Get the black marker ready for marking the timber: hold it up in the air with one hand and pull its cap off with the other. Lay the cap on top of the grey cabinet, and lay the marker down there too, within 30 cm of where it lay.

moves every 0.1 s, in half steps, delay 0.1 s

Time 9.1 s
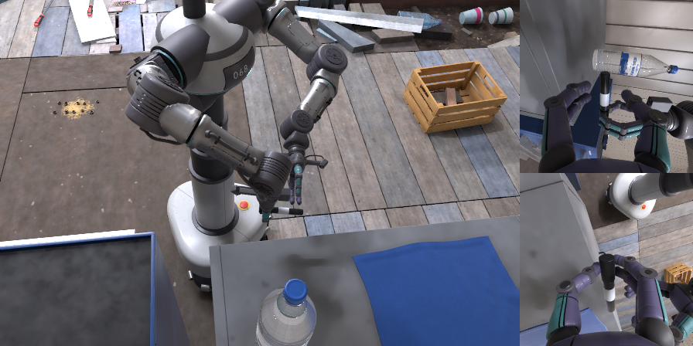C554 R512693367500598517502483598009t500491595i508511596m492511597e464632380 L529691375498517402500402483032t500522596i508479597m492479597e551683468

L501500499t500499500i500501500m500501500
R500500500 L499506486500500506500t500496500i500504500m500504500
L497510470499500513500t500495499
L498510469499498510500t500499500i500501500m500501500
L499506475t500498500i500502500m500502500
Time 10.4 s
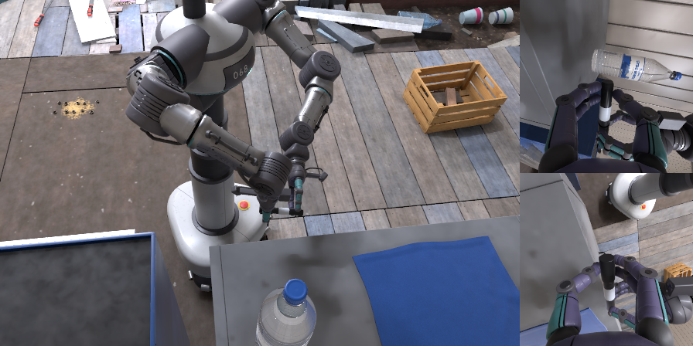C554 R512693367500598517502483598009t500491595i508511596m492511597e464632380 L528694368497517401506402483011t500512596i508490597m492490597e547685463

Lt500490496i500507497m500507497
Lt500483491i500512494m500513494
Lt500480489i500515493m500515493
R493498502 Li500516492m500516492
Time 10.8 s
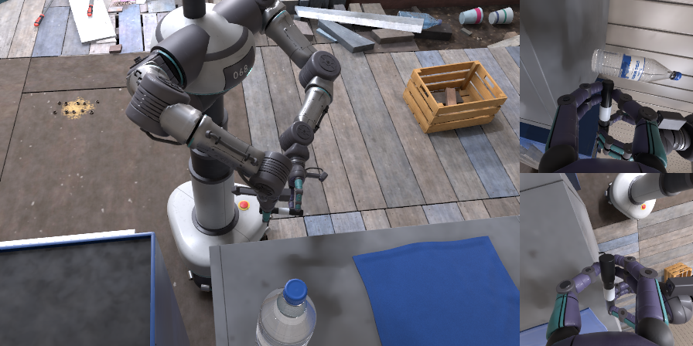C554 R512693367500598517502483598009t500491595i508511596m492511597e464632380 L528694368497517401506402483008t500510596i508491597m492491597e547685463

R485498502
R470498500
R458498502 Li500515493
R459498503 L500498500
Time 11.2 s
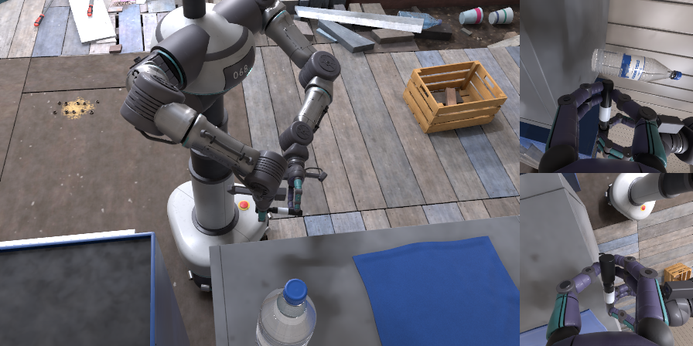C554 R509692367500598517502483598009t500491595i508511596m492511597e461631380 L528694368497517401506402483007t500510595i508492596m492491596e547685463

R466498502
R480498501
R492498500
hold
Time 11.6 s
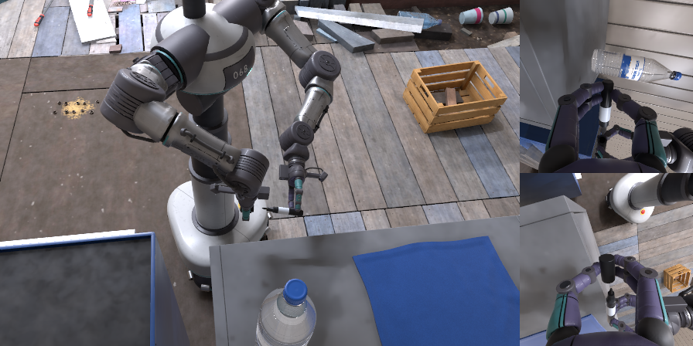C554 R502692367500599517502483598009t500491595i508511596m492511597e454630380 L528693368497517401506402483007t500510595i508492596m492491596e547684463

hold
R501504484
R500510467
R500518446493494499500
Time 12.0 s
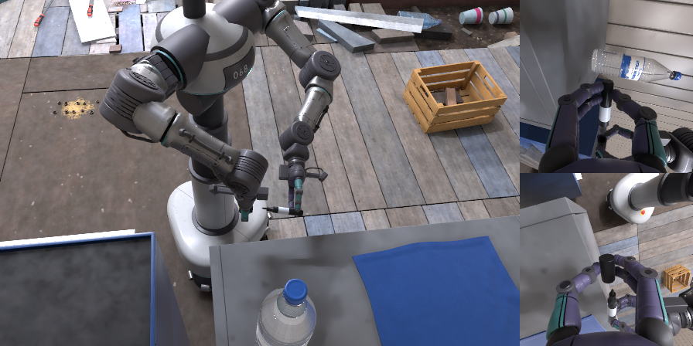C554 R502692366500599517502483598009t500491595i508511596m492511597e454631379 L528693368497517401506402483007t500510595i508492596m492491596e547684463

R502526429486486498500
R502538418480482498500
R501548415479480500500
R499554432483484501500
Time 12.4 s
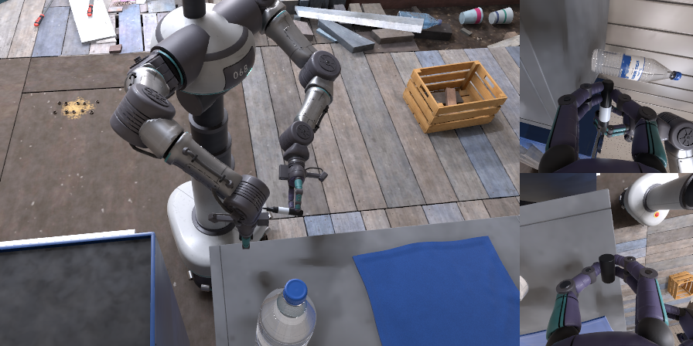C554 R502698351500600509493491599009t500491595i508511596m492511597e458637376 L528693368497517401506402483007t500510595i508492596m492491596e547684463

R501554455489492501500
R502544477
R501532493
R499524499
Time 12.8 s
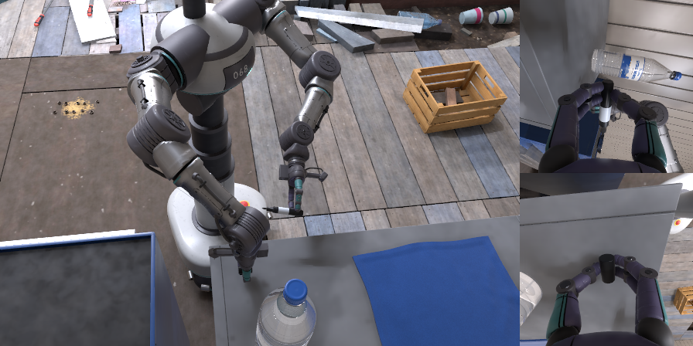C554 R503710340500600500486500599009t500491595i508511596m492511597e464645374 L528693368497517401506402483007t500510595i508492596m492491596e547684463

R500518500t500514493i500488496m500488495
R500510500t500505498i500496499m500496499
R499504501500498500500t500499500i500500499m500501500
R499502501i500501500
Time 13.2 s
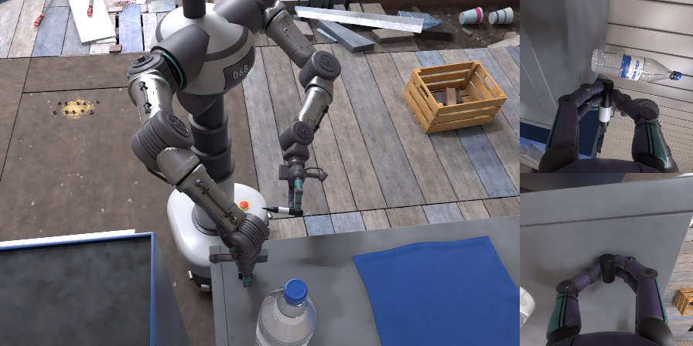C554 R503714340500600500486500599010t500490596i508512597m492512597e465648373 L528693368497517401506402483007t500510595i508492596m492491596e547684463

Rm500501500
Rt500500499i500501500m500502500
Rt500498500i500503500m500504500
Rt500493500i500508500m500508500
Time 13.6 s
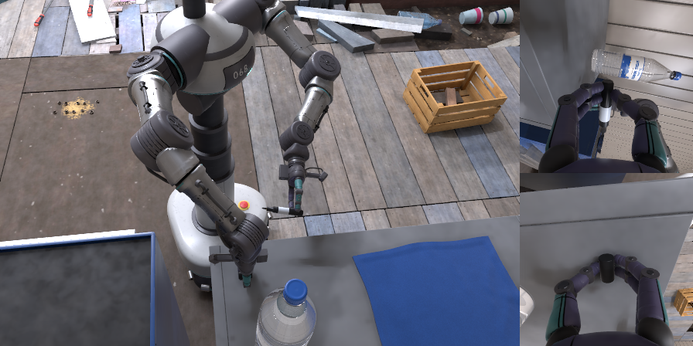C554 R503714340500600500485500599013t500488596i508513596m492512596e465648373 L528693368497517401506402483007t500510595i508492596m492491596e547684463

Rt500492500i500509500m500509500
Rt500491500i500509500m500508500
R500498500i500506501m500506501
R500484500t500496501i500508501m500507501
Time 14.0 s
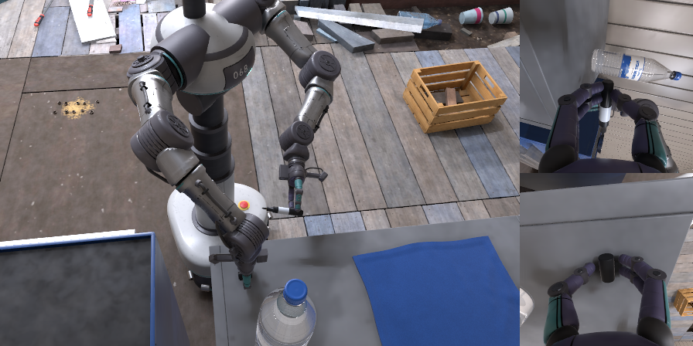C554 R503714340500600500485500599027t500481596i508519596m492519596e465648373 L528693368497517401506402483007t500510595i508492596m492491596e547684463

R501466501t500499501i500504501m500504501
R506444511503504500500i500499500m500499500
R514426521506506500500t500501500i500496500m500497500
R526420537510510501500
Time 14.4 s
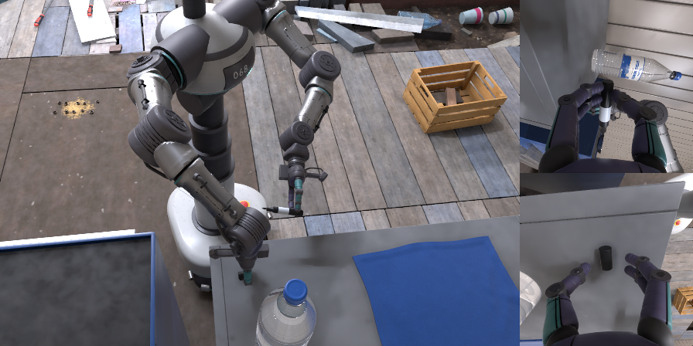C554 R503707341500600501486499599036t500478596i508525597m492524597e464644374 L528693368497517401506402483007t500510595i508492596m492491596e547684463

R535422551516514501500
R541426562517516499500
R546434566516516501500
R546450568513512501500e519480517
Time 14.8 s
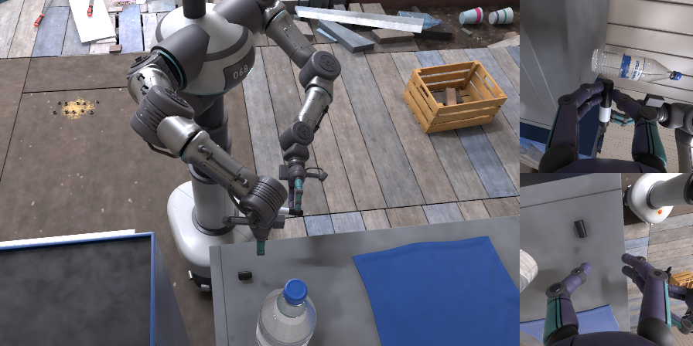C554 R510690351500599511496489599032t500478596i508521597m492522597e466636379 L528693368497517401506402483007t500510595i508492596m492491596e547684463

R541468564508508500500
R526494545506504500500
R514514526
R506516511
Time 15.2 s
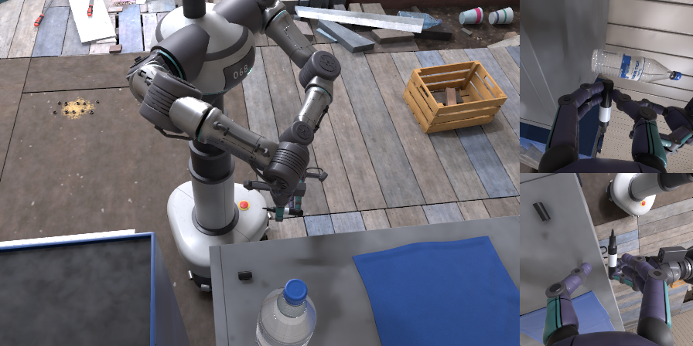C554 R518683364500598518502482598032t500478596i508521597m492522597e469632382 L528693368497517401506402483007t500510595i508492596m492491596e547684463

hold
hold
hold
R500516506499506507500t500504500i500496500m500496500
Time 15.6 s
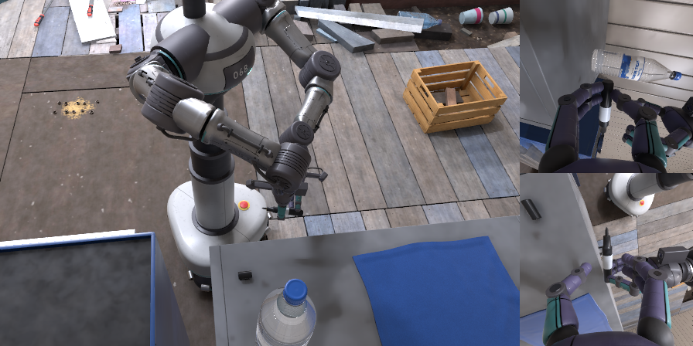C554 R519685366500598518502482598032t500478596i508521597m492522597e470633382 L528693368497517401506402483007t500510595i508492596m492491596e547684463

R502532510501510514500t500504499i500497499m500497499
R500532508501506511500t500509497i500493498m500493498
R499524504t500502500i500498500m500498500
R497512503t500503501i500496501m500496501
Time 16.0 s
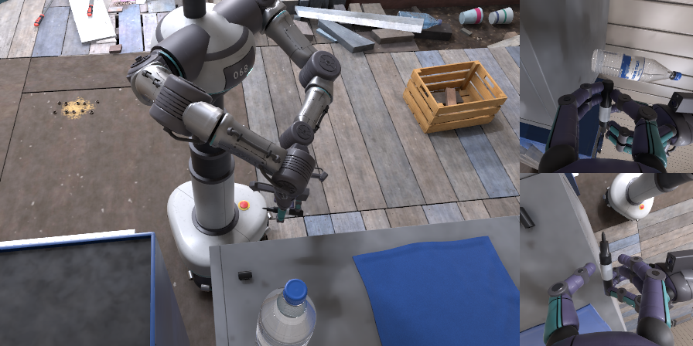C554 R519691367494598518508482598021t500484595i508516596m492517596e473634382 L528694368497517401506402483007t500510595i508492596m492491596e547684463

Rt500502501i500497501m500497501
Rt500504500i500495500m500496500
Rt500505500i500494500m500495500
Rt500505500i500495500m500495500
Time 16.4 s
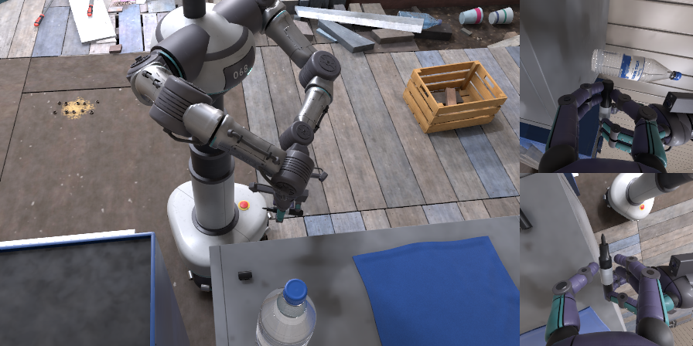C554 R519692367494598518508482598015t500487596i508513597m492514597e473635382 L528693368497517401506402483007t500510595i508492596m492491596e547684463

Rt500504500i500495500m500495500
Rt500499500i500499500m500495500
Rt500505498i500496498m500497499
Rt500512495i500491496m500493497
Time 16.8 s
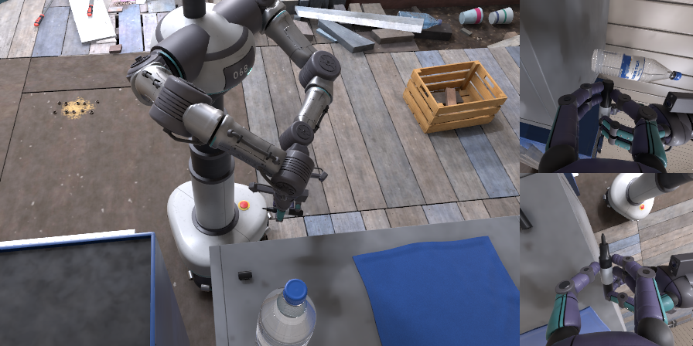C554 R519692367494598518508482598011t500488597i508510598m492510597e473635382 L528693368497517401506402483007t500509595i508492596m492491596e547684463

Rt500518491i500488494m500489494
R500500500i500487494m500488494 Lt500486493i500511495m500512494
R501500499t500517491 L500500497t500495498i500504498m500504498
Lt500501500i500499500m500499500
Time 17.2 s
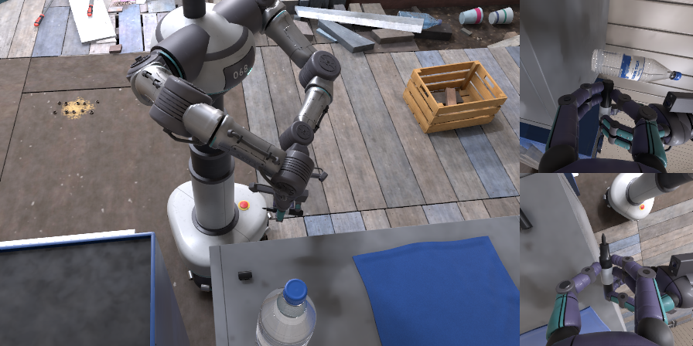C554 R519692367494598518508482598008t500490596i508509597m492509596e473635382 L528693368497517401506402483007t500510595i508492596m492491596e547684463

hold
R500500500
Lt500501500i500499500m500499500
R500500497 L500500503t500503500i500497500m500497500
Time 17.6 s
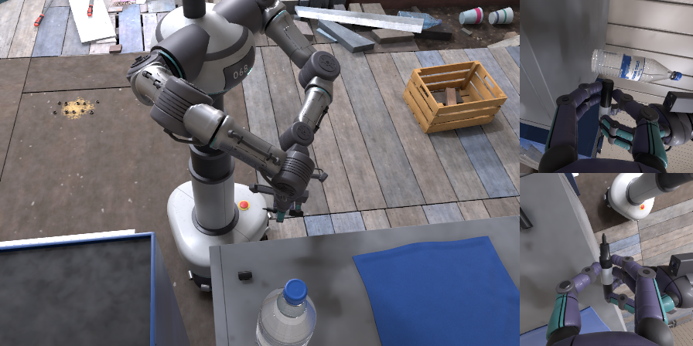C554 R519692367494598518508482598008t500490596i508509597m492509596e473635382 L528694368497517401506402483011t500512596i508490597m492489597e546684463

R499504486 L501498514t500507500i500492500m500493500
R500508473499498499500 L501494528t500510500i500490500m500490500
R500518452493490496500 L501492541t500507500m500492500
R501528433486482495500 L500490548
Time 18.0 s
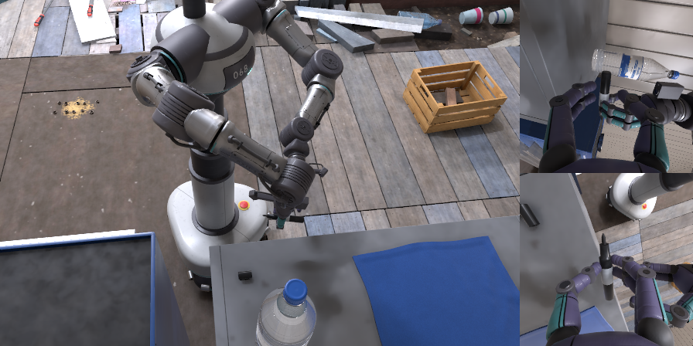C554 R520694363495598517506483598008t500490596i508509597m492509596e474637381 L528693372497517401506402483026t500519596i508482597m492482597e549685466

R502536426480476493500 L502492542
R501544428478474491500 L503494532
R500552441484482494500 L500496518
R499554459490490496500
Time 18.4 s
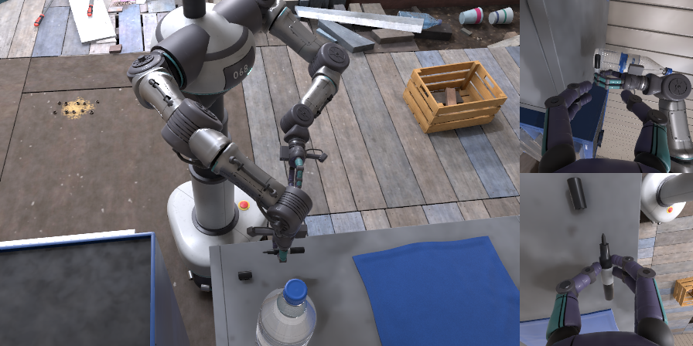C554 R520703347499600503489497599008t500490596i508509597m492509596e477645379 L529691380497517401506402483031t500521596i508479597m492479597e553685472

R500546479496494499500
R501534493
R500524500
R499516501t500512494i500490496m500491496
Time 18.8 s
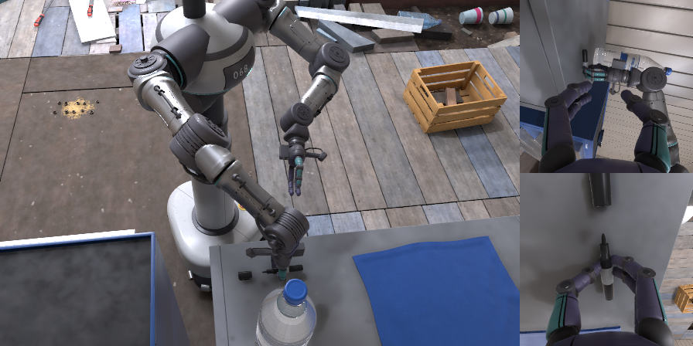C554 R520712343500600501485499599008t500490596i508509597m492509596e480654378 L529691380497517401506402483031t500521596i508479597m492479597e554685473

R500510500t500504498i500497499m500497499
Rt500499500i500501500m500501500
hold
Rt500499500i500501500
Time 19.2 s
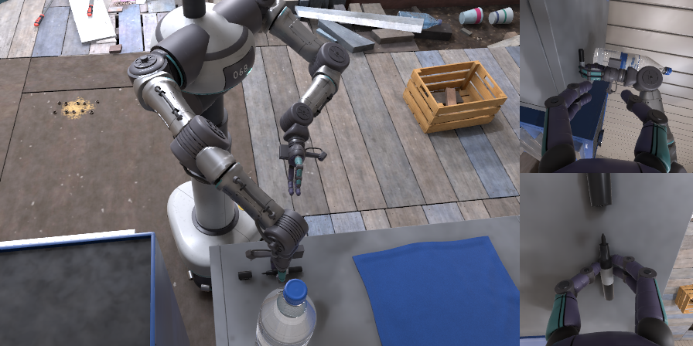C554 R520714343500600500485500599011t500488596i508511597m492511597e480655378 L529691380497517401506402483031t500521596i508479597m492479597e554685473

Rm500501500
Rt500497500i500503500m500503500
Rt500493500i500508500m500507500
Rt500493500i500509500
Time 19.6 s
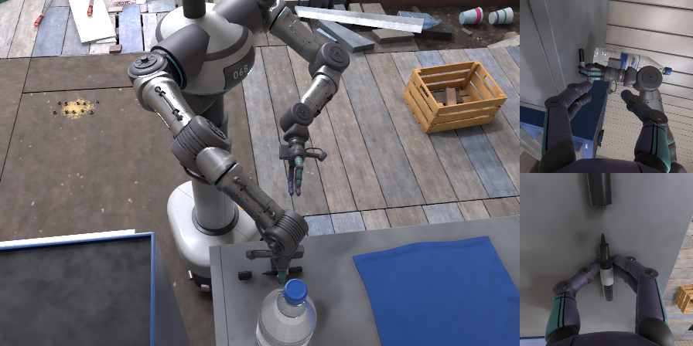C554 R520714343500600500485500599015t500486596i508512597m492512597e480656378 L529691380497517401506402483031t500521596i508479597m492479597e554685473

Rt500496500i500509500m500506500
Ri500507500
Rm500502500
R499492501t500496500i500506499m500504500
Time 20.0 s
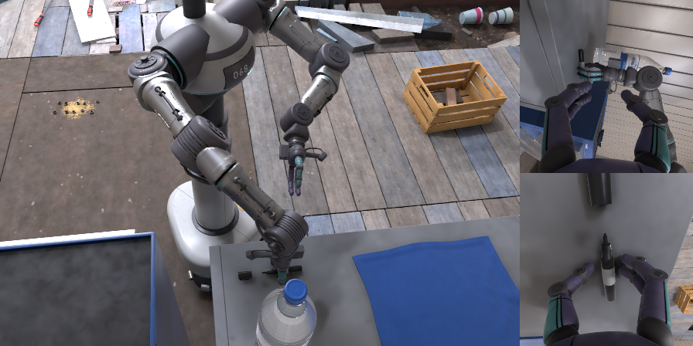C554 R520714343500600500485499599028t500481596i508521597m492518597e480656378 L529691380497517401506402483031t500521596i508479597m492479597e554685473

R499474501t500493500i500505500m500506500
R497448503i500502500m500506500
R493424507
R487412518
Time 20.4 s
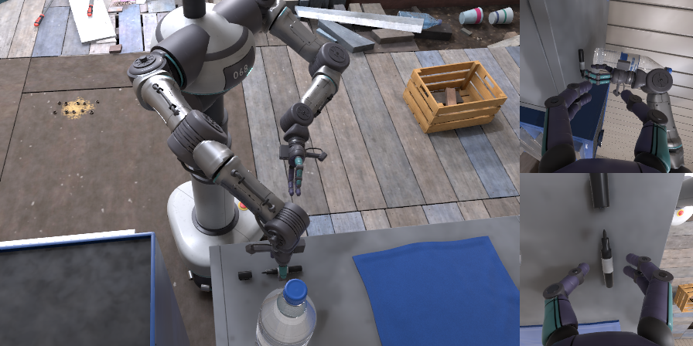C554 R520706343500600500485500599038t500475596i508526596m492524597e479652378 L529691380497517401506402483031t500521596i508479597m492479597e554685473

R476412530
R472428534
R477450528
R487470518
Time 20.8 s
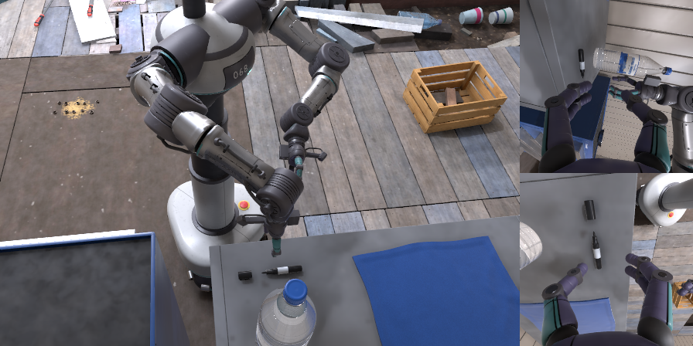C554 R515689349500600500485500599040t500474596i508525596m492525597e471637380 L529691380497517401506402483031t500521596i508479597m492479597e554685473

R495488509
hold
hold
hold
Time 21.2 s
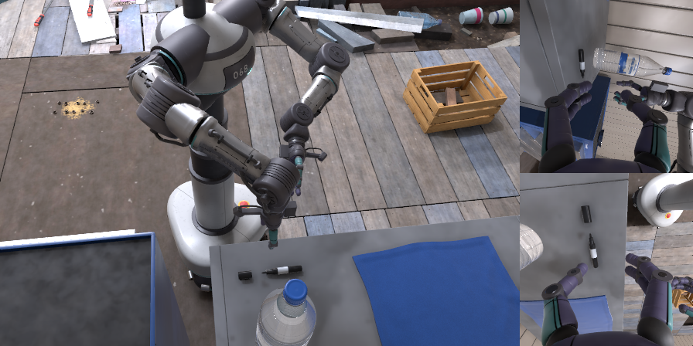C554 R514687351500600500485500599040t500474596i508525596m492525597e468634381 L529691380497517401506402483031t500521596i508479597m492479597e554685473

hold
hold
hold
hold
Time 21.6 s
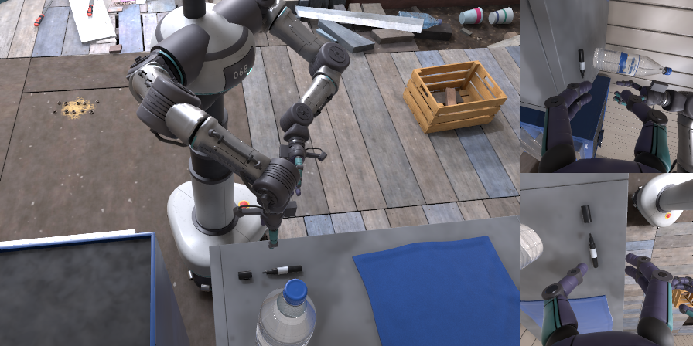C554 R514687351500600500485500599040t500474596i508525596m492525597e468634381 L529691380497517401506402483031t500521596i508479597m492479597e554685473

hold
hold
hold
hold
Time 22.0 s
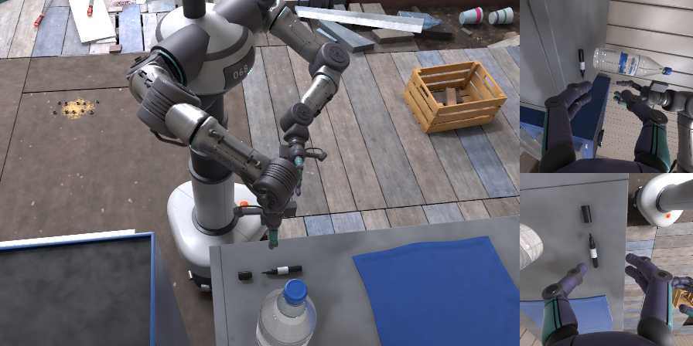C554 R514687351500600500485500599040t500474596i508525596m492525597e468634381 L529691380497517401506402483031t500521596i508479597m492479597e554685473

done
